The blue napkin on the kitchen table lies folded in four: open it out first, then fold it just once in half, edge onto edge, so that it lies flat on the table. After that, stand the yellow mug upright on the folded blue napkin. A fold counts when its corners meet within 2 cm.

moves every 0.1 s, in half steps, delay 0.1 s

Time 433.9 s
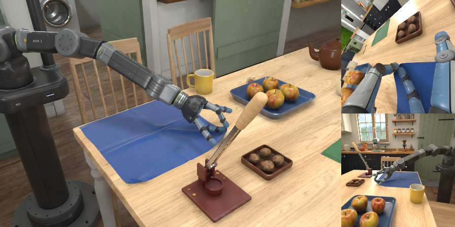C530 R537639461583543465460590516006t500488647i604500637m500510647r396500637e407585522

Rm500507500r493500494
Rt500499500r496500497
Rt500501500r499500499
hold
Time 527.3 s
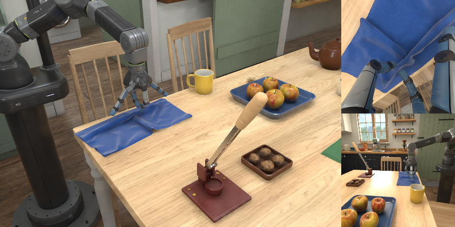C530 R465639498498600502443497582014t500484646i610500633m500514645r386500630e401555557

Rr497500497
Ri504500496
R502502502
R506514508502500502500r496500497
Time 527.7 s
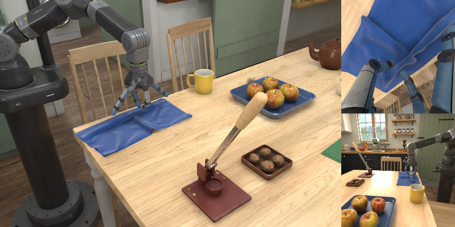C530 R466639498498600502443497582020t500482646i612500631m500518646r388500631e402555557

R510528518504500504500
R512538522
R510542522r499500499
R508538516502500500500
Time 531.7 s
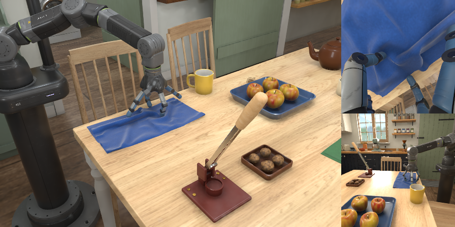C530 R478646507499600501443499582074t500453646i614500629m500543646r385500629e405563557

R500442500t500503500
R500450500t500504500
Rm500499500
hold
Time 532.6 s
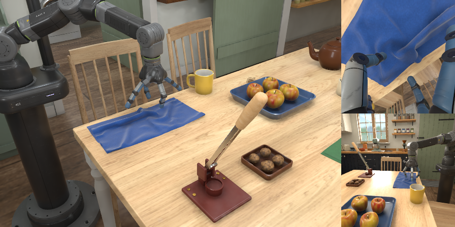C530 R478637507499600501443499582074t500455647i614500629m500545646r385500629e404560557

R456498464502500498500t500512500m500488500
R438498450t500512500m500488500
R428498443504500498500t500512500m500488500
R424500441t500512500m500488500
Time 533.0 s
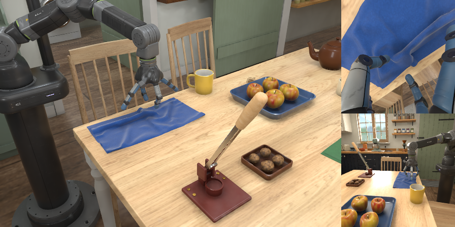C530 R474637503500600501443499582053t500466647i614500629m500535647r385500629e402557557

R424498437t500512500m500488500
R422498437502500498500t500503499m500496499r501500501
R424500439502500498500t500509496i497500503m500486494r504500503e488476486
R428504443t500502500i500500501m500496500r501500500
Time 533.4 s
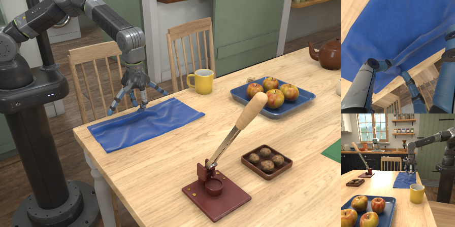C530 R463637495501600503443498582028t500479647i614500629m500523647r385500629e400552556

R434510449502500500500t500505499i499500501m500493498r501500501
R440514454t500510496i495500504m500487494r504500503
R446518462t500498501i500500499m500502501r498500499
R462514472t500504499i502500498m500494498r501500501
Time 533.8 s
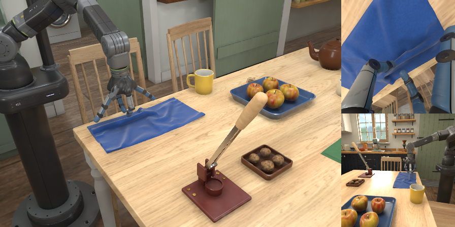C530 R452638487502600504443498582013t500485644i611500632m500514643r387500630e399549554

R478510484t500494503i507500494m500508505r497500497
Rt500503499i505500496m500497499r501500501
R496502498t500496502m500506503r498500498
Ri503500497
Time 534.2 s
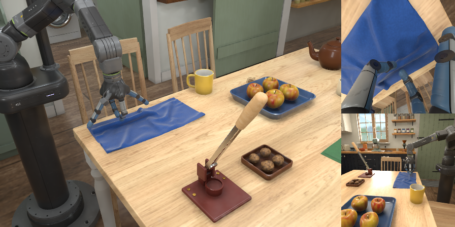C530 R447640483501600504443497582013t500485645i612500632m500514645r387500630e398548553

Rt500496502
R500502500
R498518500i503500497
R496534500
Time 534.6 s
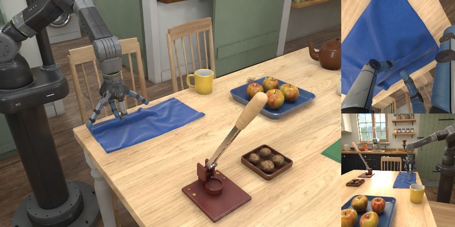C530 R447640483501600504443497582020t500482647i612500632m500518646r386500629e398548553

R494542498
R494540496498500498500
R496530496
R498520498t500497500m500503500
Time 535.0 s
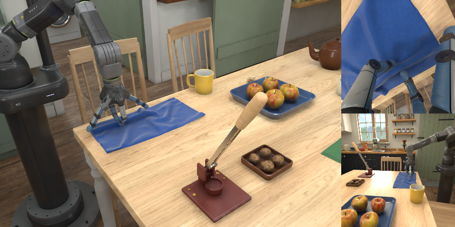C530 R447645483501600504443497582020t500482647i612500631m500518646r385500629e400550552

hold
R498506500500498500500
R496504498t500494501m500504501
R496504498500496500500t500493501
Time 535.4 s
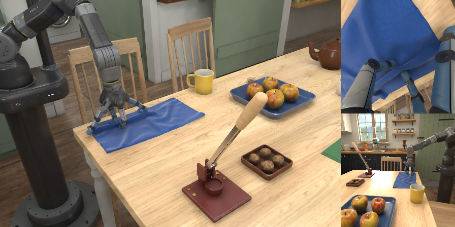C530 R446647483502600503443499582023t500481646i612500631m500520646r385500629e400550552

R494504496t500489502m500508501
R494504498500496500500t500491502m500506501
R494504498t500488501m501511500
R496504498500496500500t500490501
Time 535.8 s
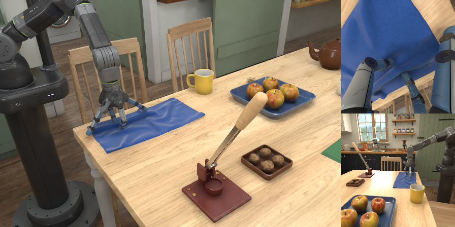C530 R446647482502600503442499581032t500476646i612500631m500524646r385500629e400550552

R496504496t500487501m501512500
R496504496500496500500t500489502m500510501
R494504496t500488501m500511500
R494504496500496502500t500487501m500511500
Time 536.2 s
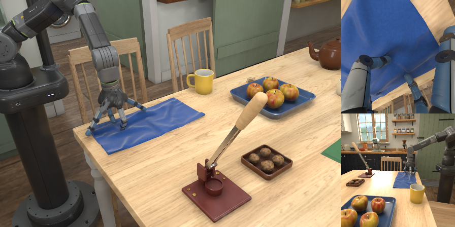C530 R445647482503600503440499580052t500466646i612500631m500534646r385500629e399549552

R494504496
R494504496500496502500t500489501m500509501
Rt500500501i502500498m500498500r501500501
R494502498500496500500t500505500i499500500m500493500r504500504
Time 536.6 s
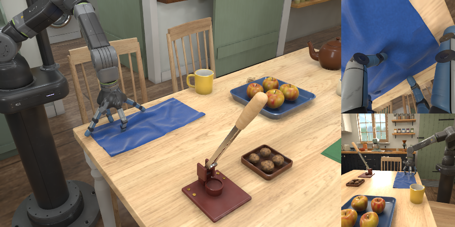C530 R445647481502600503439499579071t500456646i612500631m500544646r385500629e399549552

R496500498t500507499i498500502m500491499r505500505
R496494500t500505499i499500500r506500504
R498482500t500501500i503500498m500499500r502500501
R500466500t500497501i504500497m500504501r498500498
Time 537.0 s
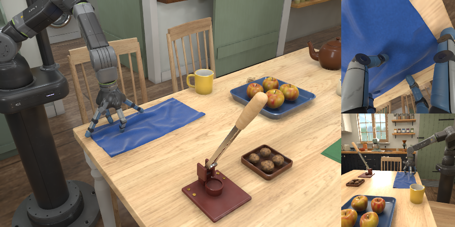C530 R444647481502600503437499578059t500461646i609500634m500537646r390500633e399549552

R500440500t500493501i506500495m500509501r494500495
R500424500i504500497r495500496
R500434500i503500497
R500458500
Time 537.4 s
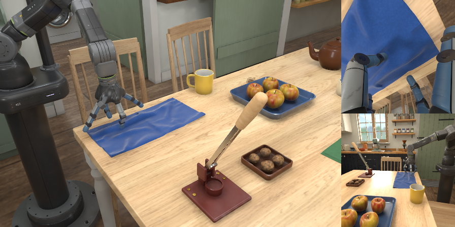C530 R444640481502600503437499578071t500456647i613500631m500543646r387500630e397546552

hold
hold
hold
hold
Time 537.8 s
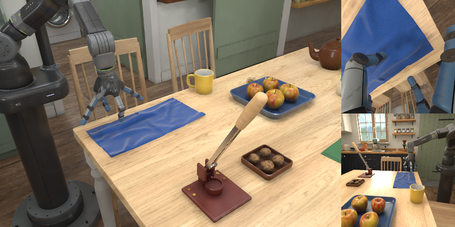C530 R444635481502600503437499578074t500455647i614500629m500545646r386500629e396544553

R536476532500510496500t500497500m500503500
R574454563500518494500t500491500m500508500
R609432593498526490500t500486500m500514500e494504552
R623426605498530488500t500484500m500516500
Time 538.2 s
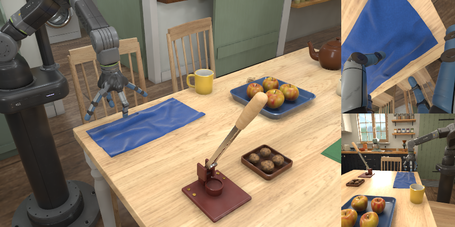C530 R449631486504600503441500581083t500450647i614500629m500549647r386500629e395543554

R629428611500532486500
R631432615502534484500m500507500
R633440617504534480500
R633446621506534476500
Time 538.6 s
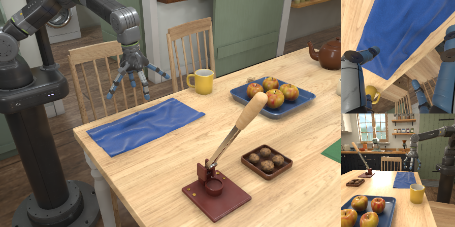C530 R468621501511599501455504589110t500436647i614500629m500563647r386500629e395545562

R633452621506534472500
R633456623508532470500
R633458623510532470500
R633458623510532470500
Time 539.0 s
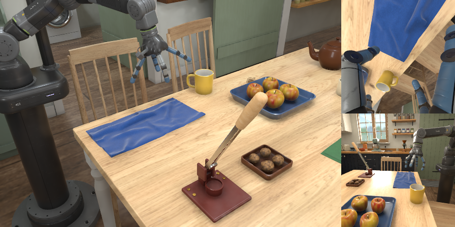C530 R489614519524597500472507596111t500436647i614500629m500563647r386500629e395548567

R635460623512532470500
R633460621514532470500
R623468611514530472500
R605476597512526476500
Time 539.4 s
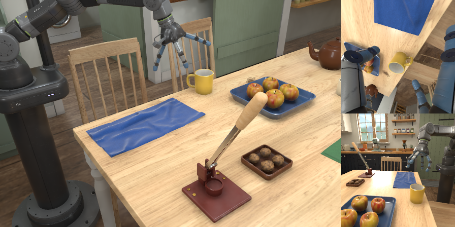C530 R509607537538592500489504599111t500436647i614500629m500563647r386500629e398553568

R573494569510518482500
R542506540
R518512518
hold
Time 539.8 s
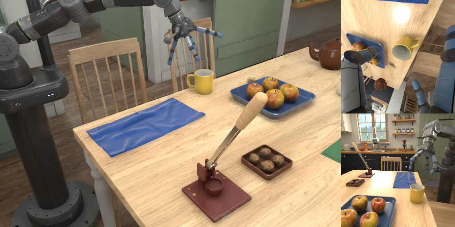C530 R520606547546589500499500600111t500436647i614500629m500563647r386500629e402560566

R502504502
hold
hold
hold
R504534500
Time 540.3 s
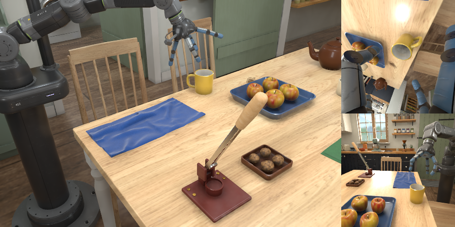C530 R521607548547588501499500600111t500436647i614500629m500563647r386500629e402560566

R510568500
R516600502
R520606502
R520596500
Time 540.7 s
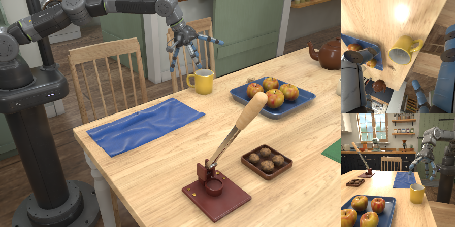C530 R522616548547588501499499600111t500436647i614500629m500563647r386500629e403563567

R520580500
R520568500
R520558500
R514544500
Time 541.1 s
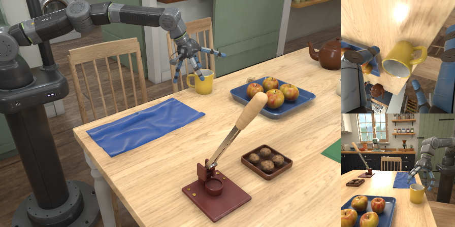C530 R525628548547588501499500600111t500436647i614500629m500563647r386500629e406570565

hold
hold
hold
hold
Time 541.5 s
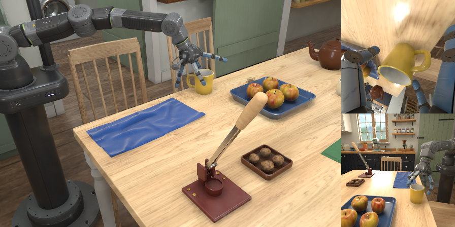C530 R526632548547588501499500600111t500436647i614500629m500563647r386500629e407574563

hold
Rt500507500m500495500
Rt500513500m500489500
Rm500488500
Rm500488500
Rt500503500m500488500
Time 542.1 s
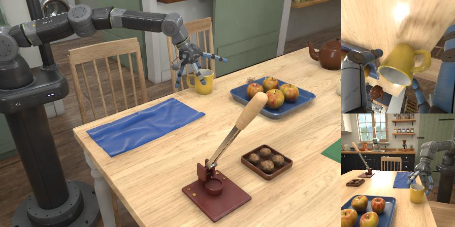C530 R526632548547588501499500600092t500447647i614500629m500555647r386500629e407574563

Rt500504500m500488500
Rt500509500m500489500
Rt500512500m500501500
Rt500501500m500497499
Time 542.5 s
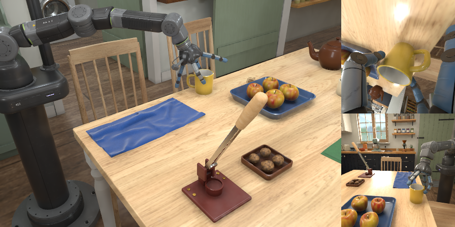C530 R526632548547588501499500600075t500452647i614500629m500543647r386500629e407574563

Rt500508498i496500503m500484496r504500503
Rt500514495i494500505m500468489r506500505
Rt500520494i494500505m500466488r506500505
Rt500523493i494500505m500466487r506500505
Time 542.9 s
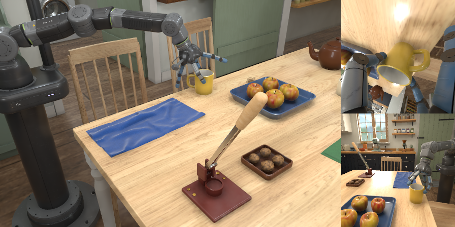C530 R526632548547588501499500600071t500455647i611500632m500542646r388500631e407574563

Rt500524493i494500505m499468488r506500505
Ri493500505r507500505
Ri493500504r507500504
Ri493500504r507500504
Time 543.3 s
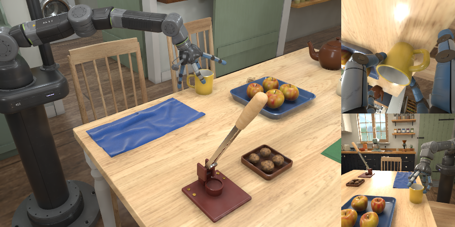C530 R526632548547588501499500600070t500455646i605500637m500541646r395500637e407574563

Ri493500504r507500504
Ri493500504r507500504
R500484500i493500504r507500504
R496456498
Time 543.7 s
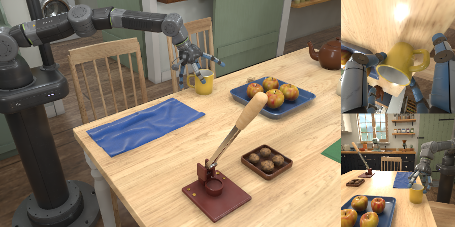C530 R526632548547588501499500600070t500455646i596500642m500541646r404500642e407574563

R484434484500502500500i496500502r504500502
R462426460500506500500
R435440435500512502500
R413462411500518502500
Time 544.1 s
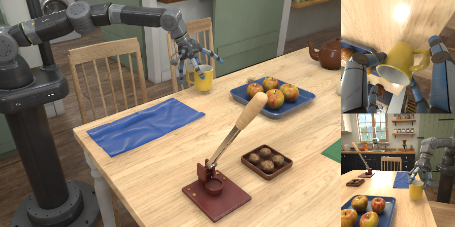C530 R525626546547588500500500600070t500455646i591500645m500541646r409500645e406570564

R397480397500520502500
R391492389500522502500
R387496385500524502500
R387498385500524502500e464446522
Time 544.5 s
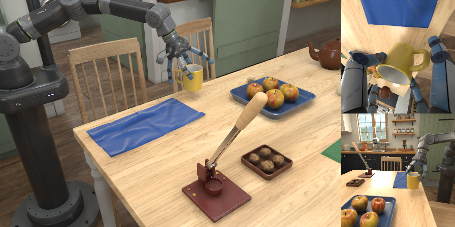C530 R512621532547588496509499600070t500455646i591500645m500541646r409500645e399558572

R387498385498524502500e466450514
R387500385498524502500e470454506
R387498385498524500500e472454496
R385498383500524500500e476458490
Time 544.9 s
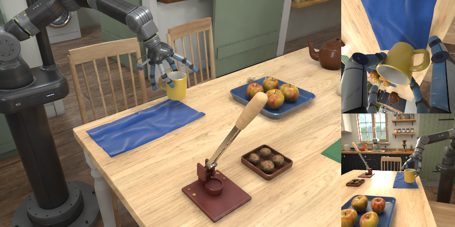C530 R495621515545589490521500598070t500455646i591500645m500541646r409500645e394550574

R389502387500522500500e480462484
R395508395500520500500
R411518413500516500500
R434532437500512500500
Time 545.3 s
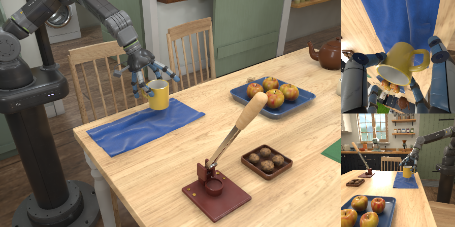C530 R479621498544588485532500595070t500455646i591500645m500541646r409500645e391543572

R456536460
hold
hold
hold
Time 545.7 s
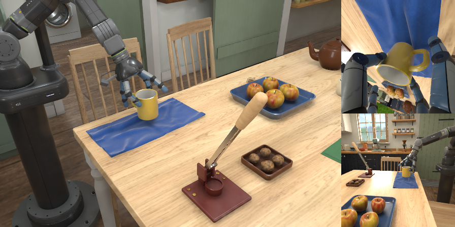C530 R470626490544588483537499593070t500455646i591500645m500541646r409500645e390542570

hold
hold
R500514500
R500528500
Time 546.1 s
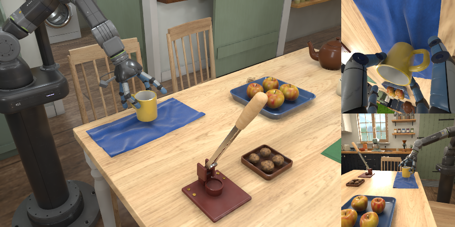C530 R470626489544588483537500593070t500455646i591500645m500541646r409500645e390542570

R500536500
R500534500
R498522500
R500514500t500518495m499475492r501500500
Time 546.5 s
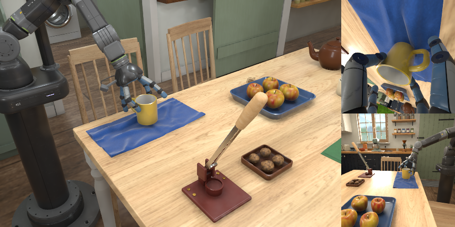C530 R470631489543588483537500593070t500455646i591500645m500541646r409500645e392543569

Rt500506499m500491498
Rt500499500m500501500r499500500
Rt500499500m500501500r499500500
Rt500498500m500501500
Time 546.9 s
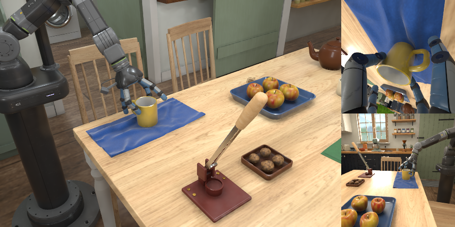C530 R470632489544588483537500593074t500453646i591500645m500543646r409500645e392544569

Rt500498500m500502500
Rt500494500i504500498m500507500r496500498
Rt500489500i514500492m500514500r487500493
Rt500488500i518500489m500515500r483500489
Rt500493500i517500488r484500489
Rt500497500i512500491r488500491
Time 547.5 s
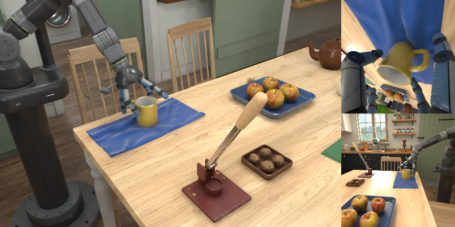C530 R470632489544588483537500593095t500443647i601500639m500554646r399500640e392544569

Ri508500494r492500493
Rr495500496
Ri502500498
hold
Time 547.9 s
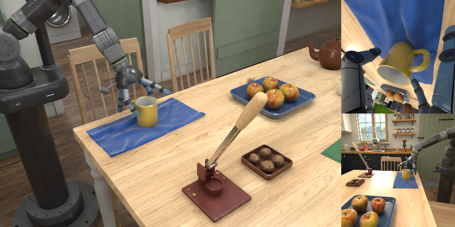C530 R470632489544588483537500593103t500440647i614500630m500559646r387500631e392544569

hold
Ri504500497e504510510
Ri504500496e510528522
Re516546534
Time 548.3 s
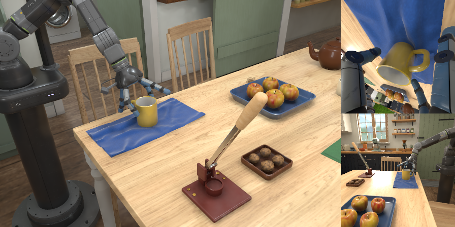C530 R470632489544588483537500593103t500440647i611500632m500560646r386500629e392544569

Ri501500499e520558540
Re522566540
Re522570538
Re520574536
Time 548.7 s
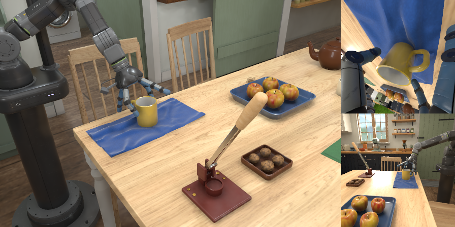C530 R470632489543588483537500593103t500440647i615500629m500560646r386500629e395551574

Re520576532
Re518580530
R498494500e516576524
R494474502e506548520
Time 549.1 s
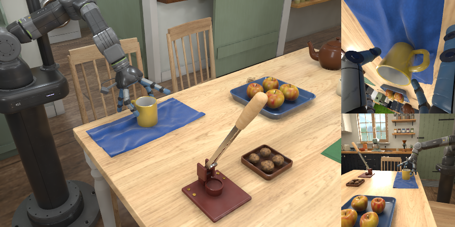C530 R470632489543588483537500593103t500440647i615500629m500560646r386500629e398562579

R488448506e496514518
R482428508
R476416510
R468412510500500502500
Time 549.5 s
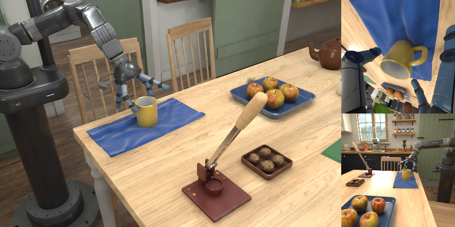C530 R468627490544588483537500593103t500440647i614500629m500560646r386500629e399567582

R460410516502500506500
R444406520504500510500e474458516
R430404527506500516500
R418402531508500518500
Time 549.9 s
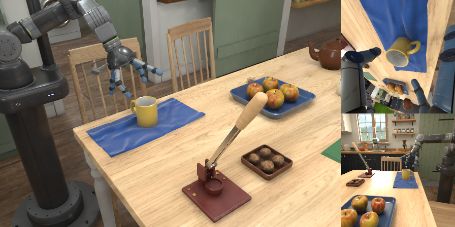C530 R463614492542589483537500593103t500440647i614500629m500560646r386500629e395561584

R412404533508500522500e476472516
R408404533508500522500e490498514
R412410533508500522500e502516510
R434432525e506520504
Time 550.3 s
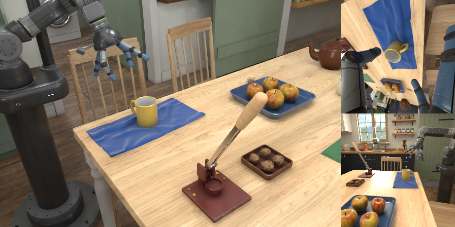C530 R451599497534593487537500593103t500440647i614500629m500560646r386500629e391556587

R460460516
hold
hold
hold
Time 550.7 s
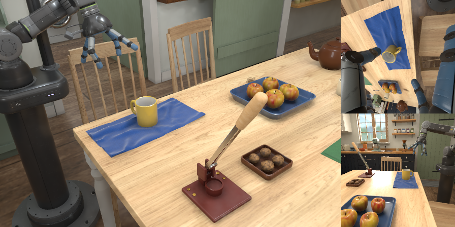C530 R442591500528595489537500593103t500440647i614500629m500560646r386500629e392558588

hold
hold
hold
hold
